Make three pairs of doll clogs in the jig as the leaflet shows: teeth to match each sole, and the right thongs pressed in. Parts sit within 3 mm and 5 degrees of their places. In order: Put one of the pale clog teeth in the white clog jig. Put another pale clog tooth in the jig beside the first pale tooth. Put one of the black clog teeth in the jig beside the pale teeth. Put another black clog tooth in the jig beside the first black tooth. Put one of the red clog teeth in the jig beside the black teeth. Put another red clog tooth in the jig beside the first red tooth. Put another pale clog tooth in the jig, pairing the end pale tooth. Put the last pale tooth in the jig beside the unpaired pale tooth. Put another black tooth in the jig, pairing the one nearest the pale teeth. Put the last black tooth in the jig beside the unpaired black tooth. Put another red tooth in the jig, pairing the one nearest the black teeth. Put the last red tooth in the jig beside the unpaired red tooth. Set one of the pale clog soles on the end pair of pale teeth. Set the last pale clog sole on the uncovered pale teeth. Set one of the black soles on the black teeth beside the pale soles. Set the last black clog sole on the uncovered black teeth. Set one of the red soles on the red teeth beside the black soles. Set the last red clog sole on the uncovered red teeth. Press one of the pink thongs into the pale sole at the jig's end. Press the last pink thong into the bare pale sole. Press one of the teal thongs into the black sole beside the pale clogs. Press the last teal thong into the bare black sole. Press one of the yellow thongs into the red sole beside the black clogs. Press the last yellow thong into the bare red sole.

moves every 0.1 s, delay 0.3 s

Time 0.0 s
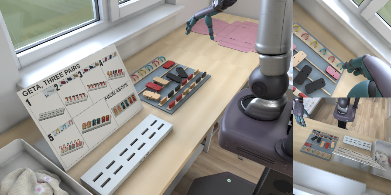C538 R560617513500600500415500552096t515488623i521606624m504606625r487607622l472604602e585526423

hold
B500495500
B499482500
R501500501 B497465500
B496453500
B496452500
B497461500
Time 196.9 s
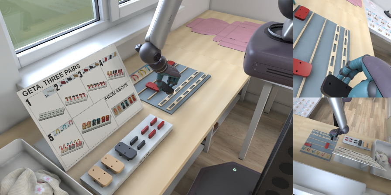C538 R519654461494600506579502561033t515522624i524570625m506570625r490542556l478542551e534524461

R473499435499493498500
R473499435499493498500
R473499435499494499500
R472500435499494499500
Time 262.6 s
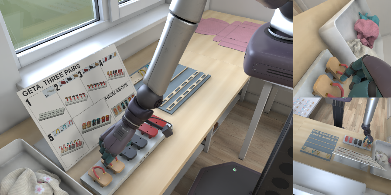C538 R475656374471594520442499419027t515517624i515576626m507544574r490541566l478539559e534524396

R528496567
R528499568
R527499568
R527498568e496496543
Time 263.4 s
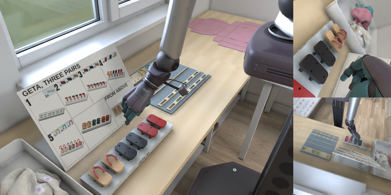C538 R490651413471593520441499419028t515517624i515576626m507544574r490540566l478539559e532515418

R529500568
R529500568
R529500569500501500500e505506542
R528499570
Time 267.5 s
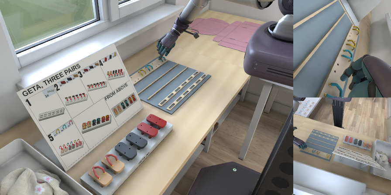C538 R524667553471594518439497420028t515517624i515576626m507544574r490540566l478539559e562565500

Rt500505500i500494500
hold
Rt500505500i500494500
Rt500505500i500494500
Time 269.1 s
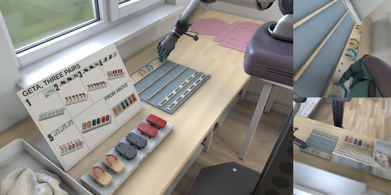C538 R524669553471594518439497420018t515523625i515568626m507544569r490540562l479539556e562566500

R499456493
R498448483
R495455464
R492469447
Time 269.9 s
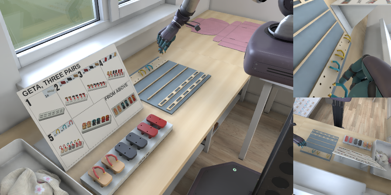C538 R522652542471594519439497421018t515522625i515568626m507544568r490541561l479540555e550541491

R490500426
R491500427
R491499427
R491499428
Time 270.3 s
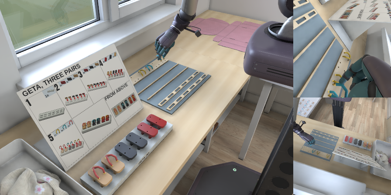C538 R518651518472594519439498421018t515522625i515568626m507544568r490541561l479540555e543530479

R491499428
R491499428
R490499429
R489499429
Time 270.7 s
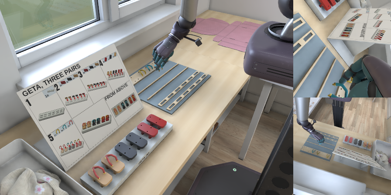C538 R516651497472594519439498421018t515522625i515568626m507544568r490541561l479540555e539524471

R486499429e488490459
R484499429e489491457
R481499430e490491456
R480500430501500500500
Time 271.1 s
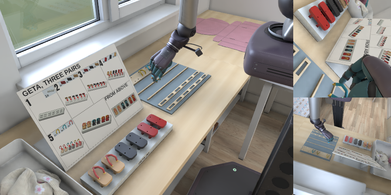C538 R512651474472594519439498421018t515522625i515568626m507544568r490541561l479540555e536519460

R479500430
R478499430
R478498431
R477498432
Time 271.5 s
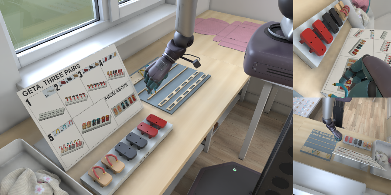C538 R506651451472594519439498421018t515522625i515568626m507544568r490541561l479540555e533516445

R478499432
R478499432500500500500e502500451
R479499432e503501451
R479499432e505502451
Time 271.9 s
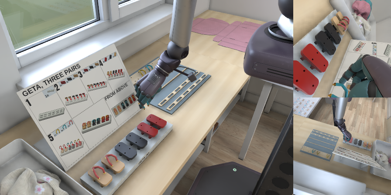C538 R497651425472594520439499421018t515522625i515568626m507544568r490541561l479540555e531514427

R480500435e506504455
R481502440500500500500e506507459
R485507451
R489512465
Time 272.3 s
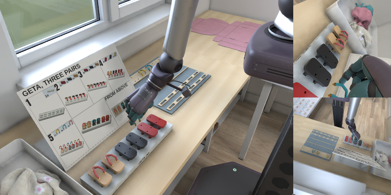C538 R491651406473594520439499421018t515523625i515568626m507544568r490541561l479540555e532515415

R493517479
R497519489
R499514496
hold
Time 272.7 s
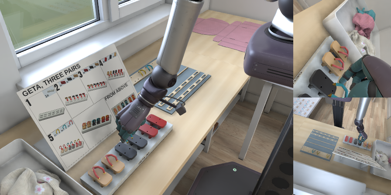C538 R485654387473594520439500421018t515523625i515568626m507544568r490541561l479540555e533519402

hold
hold
hold
hold
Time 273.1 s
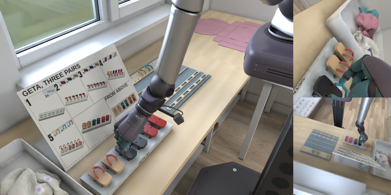C538 R484658385473594520439500421018t515523625i515568626m507544568r490541561l479540555e532523401

hold
R502499501
hold
hold
R501499501
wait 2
R500501499501500501500
R500502499502500503500
R500503498
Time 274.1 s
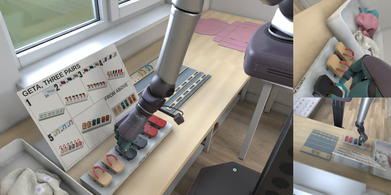C538 R484658386473594520439499421018t515523625i515568626m507544568r490541561l479540555e532523401

R500503499
R501502499501501501500
hold
hold
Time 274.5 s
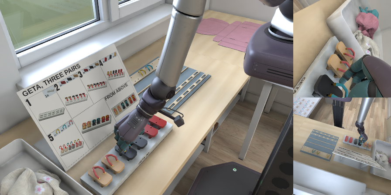C538 R483659385471593522439499421018t515523625i515568626m507544568r490541561l479540555e533524398

R501499501
hold
hold
R501499500499499501500
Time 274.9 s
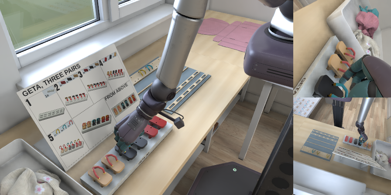C538 R483660385471593523438500421018t515523625i515568626m507544568r490541561l479540555e533525397

hold
R502500501
R501501501
R501502501
R501502500
hold
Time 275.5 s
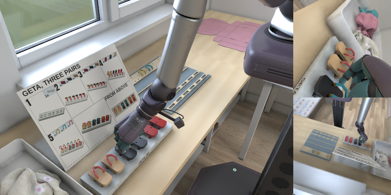C538 R483660385470593522439499421018t515523625i515568626m507544568r490541561l479540555e533525397

hold
hold
R502500501500499500500t499507499i501494499r500501499
R502501501499497500500t499509498i501493498m500500498r500501498l500500499
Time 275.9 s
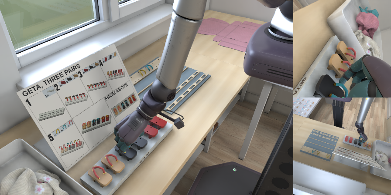C538 R483661385470593522439499421018t515523625i515568626m507544568r490541561l479540555e532526397

R502502502t500509498i501492498l500501498
R502503501m500500497r500501497
Ri501491498m500501498l500501498
R502502500
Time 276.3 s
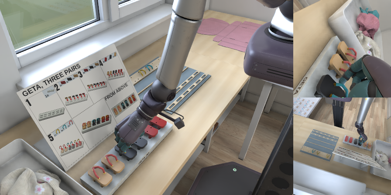C538 R483661386469593521441498419017t514523624i515568625m507544567r490541560l478540554e532526399

hold
hold
R501500501
R501499501
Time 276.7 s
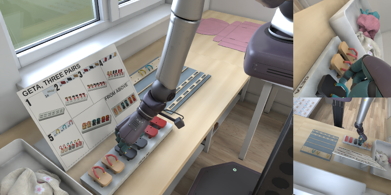C538 R484662386469593520441498419018t514523624i515568625m507545565r490542558l478541553e531527399

R501498501
R501497500
R501497500
R501497500
hold
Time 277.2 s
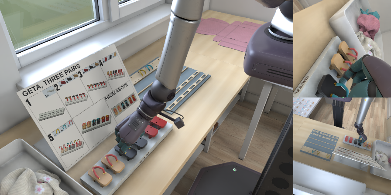C538 R484662386469593520441498419018t514523624i515568625m507545565r490542558l478541552e531527399

hold
Rt502508499
hold
R501500500500501501500
R502501501
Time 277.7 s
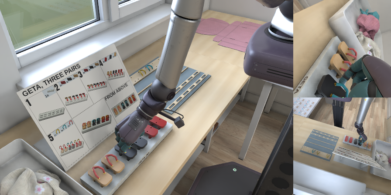C538 R484661386469593520441498419018t514523624i515568625m507545565r490542558l478541552e531526399

R502501501499502502500t500504499i500496499
R502501501t499500500i500499500
R502500500t500498500i500502500
Rt500496500i500504500
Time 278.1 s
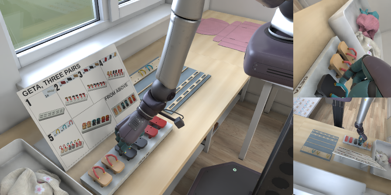C538 R484662386469593520441498420018t515523624i515568625m507545565r490542558l478541552e532527398

Rt500494500i500507500m500500502r500500502l500500501
Rt500496500m500499505r500500503l501498503
Rt500499500m499499507r500500504l500499503
Rr500500504l501497504
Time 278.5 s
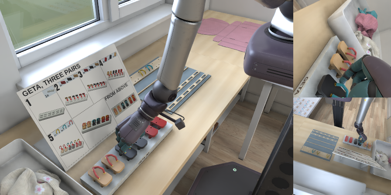C538 R484662386468593520440496420023t515520624i515571625m507545565r490542558l478541552e532527398

Rm499500504r500500502
Rm500500502r500500502l501499503
R502493501i500499500m500500502r500500502
R503481503
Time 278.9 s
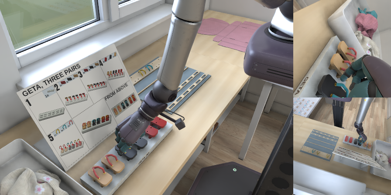C538 R484662386468593520440496420027t515518624i515576626m506544572r490542562l478539556e532527398

R506471513t500499500i500501500r500499501l500500501
R510467529500500499500r500499501
R516473546
R520483559t500499500r500499501
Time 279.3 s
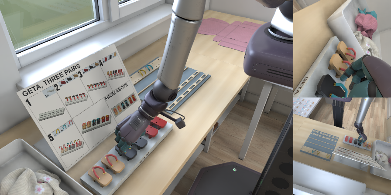C538 R484659386468593520440496420026t515518624i515576626m506543574r490542564l479539559e533523399

R523492565
R524497568e494496543
R525499569e494500544
R526500569e495502545
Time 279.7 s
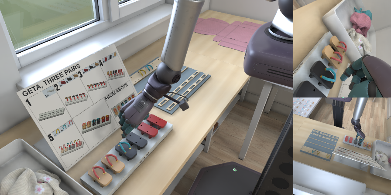C538 R488651398469593520440497420028t515517624i515577626m506544574r490541565l479538559e533516408

R526501569499500499500e496504547
R526500568
R525500568
R525500568
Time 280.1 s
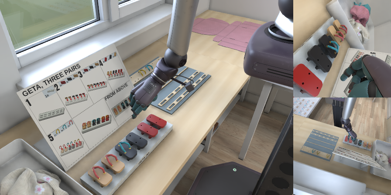C538 R495650420469593520440497420028t515517624i515577626m506544574r490540566l479539559e531515422

R524500569
R522500569
R518500570e506510541
R513499571e507511538
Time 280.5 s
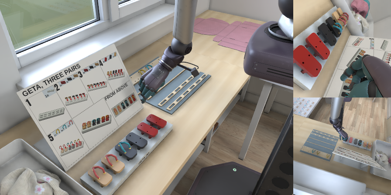C538 R503651443469593519440497420028t515517624i515577626m506544574r490540566l479539559e531517438

R508498572e507512535
R503498572
R499499572
R496499572500500499500
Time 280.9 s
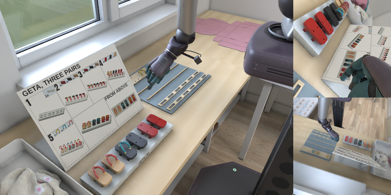C538 R509651468469593519440497420028t515517624i515577626m506544574r490540566l479539559e533520455

R495500572
R495499572
R496500572
R496500572
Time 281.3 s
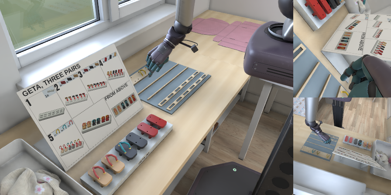C538 R509651489470593519440497420028t515517624i515577626m506544574r490540566l479539559e535524463

R497503566
R497509555500500500500
R498516539
R499523524
